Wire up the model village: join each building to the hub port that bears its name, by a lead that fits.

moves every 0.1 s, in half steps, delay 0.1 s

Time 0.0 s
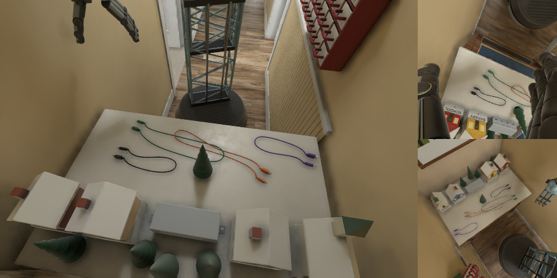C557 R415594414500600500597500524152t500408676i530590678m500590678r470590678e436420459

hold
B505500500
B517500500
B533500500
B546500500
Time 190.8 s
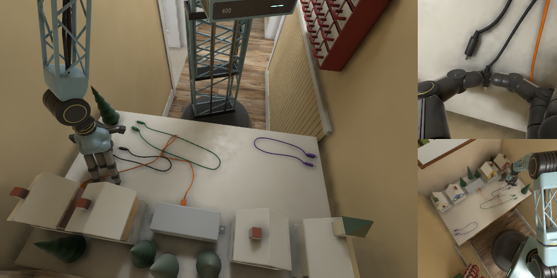C557 R410666334500600501522501402012t500480657i530614665m500515659r470614666e455502384

Rt500500501i500507495m500502501r500505496
Ri500508494r500505496
R500498500i500506495r500505495
R500490500r500505495
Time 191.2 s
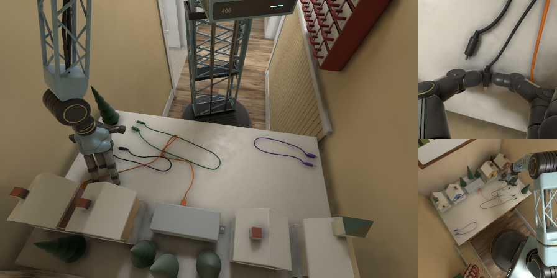C557 R410666334500600501522501402014t500480658i530621660m500517659r470619662e455502384

R500480500i500502498r500505496
R500468500
R499466501i500501499r500503497
R499478501r500505496
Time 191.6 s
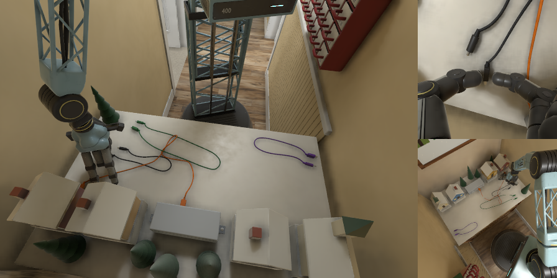C557 R410662334500600501522501402014t500480658i530624658m500517659r470621660e455499385

R500492500
hold
hold
R504506496t500502500m500499501r500502498
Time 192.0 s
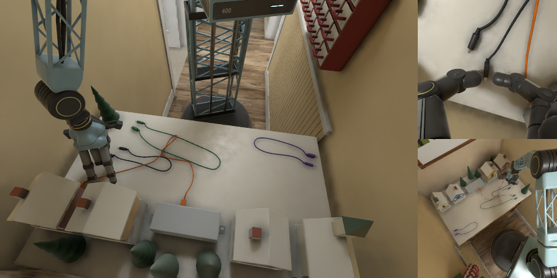C557 R410660334500600501522501402014t500480658i530624657m500517659r470623659e456497386

R507514490t500505500m500496501
R507518490500502500500t500505500m500495500e507514487
R504516496t500504500m500495500
R501510499t500504500m500495500
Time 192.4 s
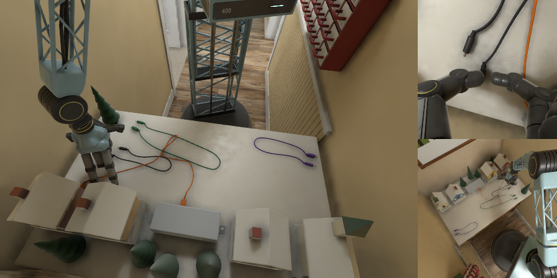C557 R411662333500600501521501402006t500484658i530624657m500513660r470622659e457499384

R500508500t500504500m500495500
Rt500504500m500495500
Rt500504500
Rt500500499m500499499
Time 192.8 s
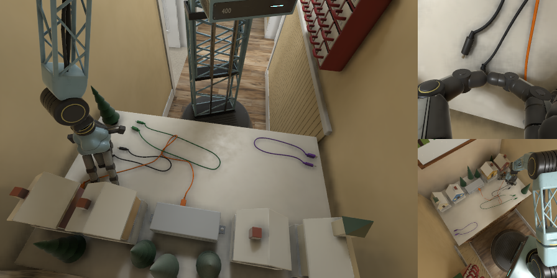C557 R411664333500600501521501402000t500488658i530624657m500508661r470622659e456501383

Rt500500499i500498502m500498499r500501499
Ri500497502
R501498499t500501500i500497503r500501499
Rm500498499
R500498497i500499501
Ri500499500r500502498
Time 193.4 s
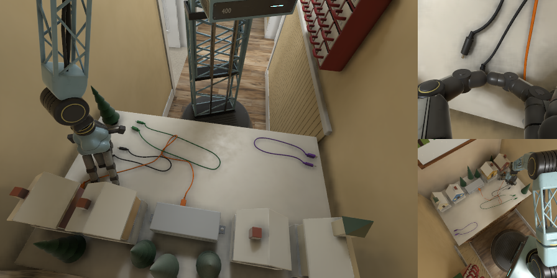C557 R411664332500600501521501402000t500487658i530622660m500508660r470620661e457501383

Ri500501499
Ri500499500r500502498
Ri500499501
R501502501
R503504500
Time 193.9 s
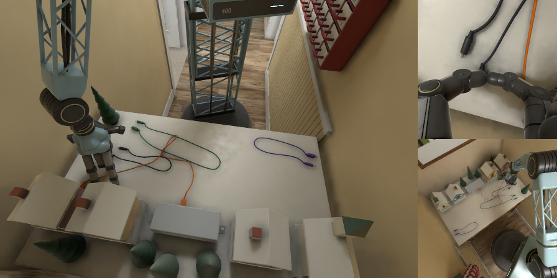C557 R411664332500600501521501402000t500487658i530620661m500508660r470618663e457501383

hold
hold
hold
R501502501
R501504501
